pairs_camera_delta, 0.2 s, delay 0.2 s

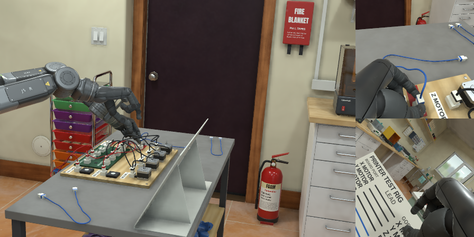R -130 2 1360, 50 82 30, 79 -57 24, 10, tips 15 29 124, 15 65 125, 6 43 74, -10 40 66, -21 39 59. L -161 88 1974, 57 82 4, -22 20 -95, 3, tips 16 -35 124, 15 -61 126, 6 -44 67, -10 -42 59, -22 -41 54. Base. Camera 1498, 5 -97 -25

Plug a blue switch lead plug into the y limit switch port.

R: position x=+0 y=+0 z=+0 rotation rx=-0.1 ry=+0.0 rz=-0.1 thumb thumb_x=+0 thumb_y=+0 thumb_z=+0 index index_x=+0 index_y=+0 index_z=+0 middle middle_x=+0 middle_y=+0 middle_z=+0 ring ring_x=+0 ring_y=+0 ring_z=+0 little little_x=+0 little_y=+0 little_z=+0 | L: position x=+0 y=+2 z=+0 rotation rx=+0.0 ry=+0.0 rz=+0.1 grip=-3 thumb thumb_x=+0 thumb_y=-6 thumb_z=-1 index index_x=+1 index_y=+7 index_z=-2 middle middle_x=+0 middle_y=+0 middle_z=+0 ring ring_x=+0 ring_y=+1 ring_z=+1 little little_x=+0 little_y=+0 little_z=+0 | base forward=+0 left=+0 turn_left=+0.0
